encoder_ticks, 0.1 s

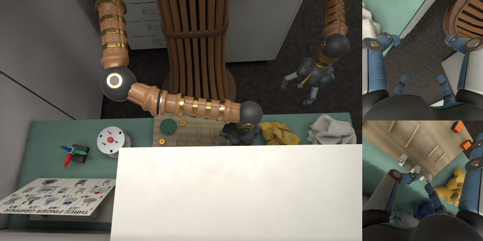R joints 2 72 -97 84 73 -82 -2, 594 182 140, 0 -1 -100, 8 100 -1, 28, tips 0 -26 178, 142 0 161, 0 21 178, -142 0 161. L joints -59 -55 67 130 50 -97 104, 340 500 109, 0 0 -100, -1 -100 0, 150, tips 0 85 179, 85 0 179, 0 -84 179, -84 0 179. Torso joints 498. Base. Camera 861 50 1125, -33 -10 -94, -1 99 -10
2075,2872,947,2999,2880,1114,2024,28,0,-26,178,142,0,161,0,21,178,-142,0,161,1376,1419,2811,3533,2612,943,3229,150,0,85,179,85,0,179,0,-84,179,-84,0,179,498,0,0,2048

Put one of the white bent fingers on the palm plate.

2039,2869,955,2961,2878,1124,1970,27,0,-24,179,146,0,158,-1,21,178,-146,0,157,1376,1419,2811,3534,2612,943,3229,150,0,85,179,84,0,179,0,-85,179,-85,0,179,498,0,0,2048
